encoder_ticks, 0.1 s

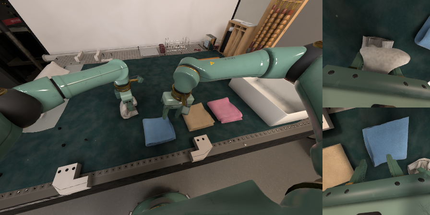R joints 107 42 -103 118 -110 81 50, 438 -122 902, 0 20 -98, -3 98 20, 50. L joints 95 12 -95 66 117 -99 4, 589 61 853, 0 0 -100, -99 -16 0, 46. Torso joints 259. Base. Camera 175 -17 1290, 63 -15 -76, -22 -97 0
3268,2526,872,3389,795,2974,2612,50,3130,2180,969,2795,3380,925,2091,46,259,0,0,2048

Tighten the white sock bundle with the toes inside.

3268,2526,872,3389,795,2974,2612,50,3113,2176,968,2786,3362,940,2081,46,259,0,0,2048
